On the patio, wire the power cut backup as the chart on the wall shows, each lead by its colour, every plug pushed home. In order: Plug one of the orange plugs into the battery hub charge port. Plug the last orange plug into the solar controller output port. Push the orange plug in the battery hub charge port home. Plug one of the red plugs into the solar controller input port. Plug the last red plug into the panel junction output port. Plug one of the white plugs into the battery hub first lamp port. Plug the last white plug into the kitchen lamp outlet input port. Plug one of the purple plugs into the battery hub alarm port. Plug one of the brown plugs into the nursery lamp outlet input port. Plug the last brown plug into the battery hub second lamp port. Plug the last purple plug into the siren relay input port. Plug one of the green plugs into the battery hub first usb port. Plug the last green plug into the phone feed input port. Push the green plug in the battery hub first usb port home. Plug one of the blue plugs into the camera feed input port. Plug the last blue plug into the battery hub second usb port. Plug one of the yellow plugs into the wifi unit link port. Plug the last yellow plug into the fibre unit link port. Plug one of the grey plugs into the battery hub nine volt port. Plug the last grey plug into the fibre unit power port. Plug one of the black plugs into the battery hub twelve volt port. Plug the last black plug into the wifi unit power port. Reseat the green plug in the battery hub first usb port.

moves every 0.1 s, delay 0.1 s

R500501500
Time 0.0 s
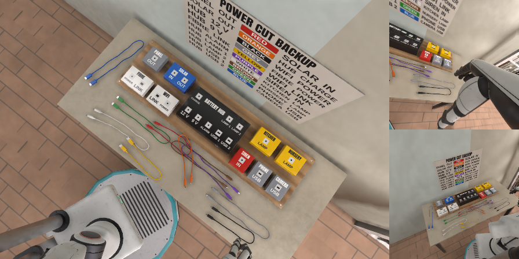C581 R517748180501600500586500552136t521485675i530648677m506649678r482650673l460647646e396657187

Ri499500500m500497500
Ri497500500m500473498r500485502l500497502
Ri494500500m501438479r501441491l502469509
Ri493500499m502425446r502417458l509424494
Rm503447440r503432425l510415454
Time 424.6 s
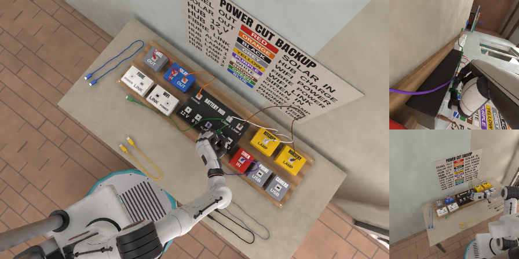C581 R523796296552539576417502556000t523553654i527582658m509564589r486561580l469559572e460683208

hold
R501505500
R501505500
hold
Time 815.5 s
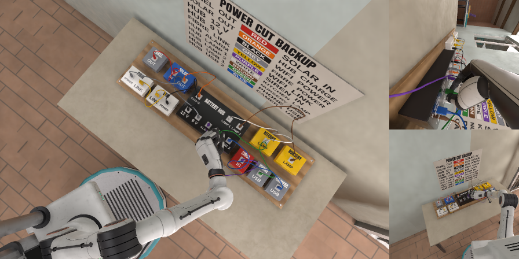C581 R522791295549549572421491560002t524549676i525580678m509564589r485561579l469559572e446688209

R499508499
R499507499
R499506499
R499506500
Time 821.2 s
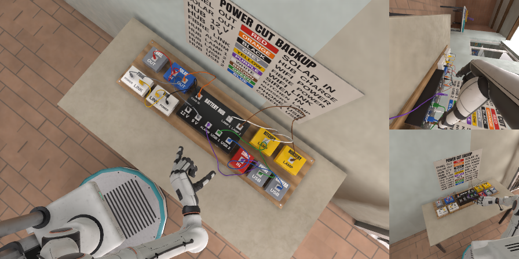C581 R497776263548550572421490560099t521485675i521648676m509562605r486557594l470556584e424668193

hold
hold
hold
hold
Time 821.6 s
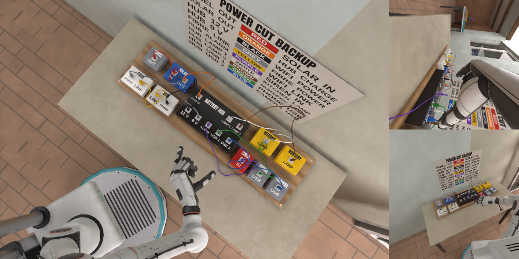C581 R497776263548550572421490560099t521485675i521648676m509562605r486557594l470556584e424668193

done
